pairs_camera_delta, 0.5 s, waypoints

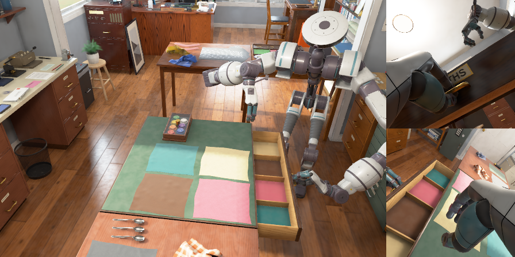R 320 -70 1683, 1 83 55, -10 55 -83, 34, tips 21 31 153, 30 85 154, 6 85 154. L 543 283 1648, -95 16 25, 27 82 50, 0, tips 22 -53 152, 30 -64 154, 7 -60 152. Base. Camera 1849, 0 -84 -55

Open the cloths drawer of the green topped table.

R: position x=+0 y=+0 z=+0 rotation rx=+0.0 ry=+0.0 rz=+0.1 grip=+1 thumb thumb_x=+0 thumb_y=+0 thumb_z=+0 index index_x=+0 index_y=-1 index_z=+0 middle middle_x=+0 middle_y=+0 middle_z=+0 | L: position x=+62 y=+3 z=-8 rotation rx=-0.1 ry=+0.1 rz=+0.0 thumb thumb_x=+5 thumb_y=-32 thumb_z=-16 index index_x=-2 index_y=+24 index_z=-12 middle middle_x=-1 middle_y=+6 middle_z=-4 | base forward=+0 left=+0 turn_left=+0.0
